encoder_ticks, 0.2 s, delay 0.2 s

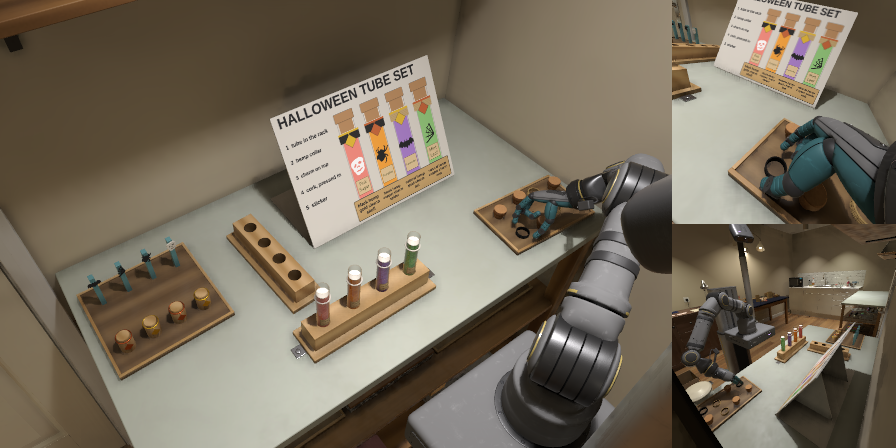R joints 66 56 3 75 46 69 -83, 373 -332 35, -3 50 -86, 100 6 0, 28, tips 13 11 105, 13 68 106, 5 37 63. Torso joints 593. Base. Camera -69 493 960, 55 -39 -74, -57 -82 0
2801,2690,2083,2899,2576,2829,1103,28,13,11,105,13,68,106,5,37,63,593,0,0,2048

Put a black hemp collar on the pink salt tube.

2801,2720,2086,2885,2579,2814,1092,29,13,10,105,13,68,106,5,37,63,593,0,0,2048
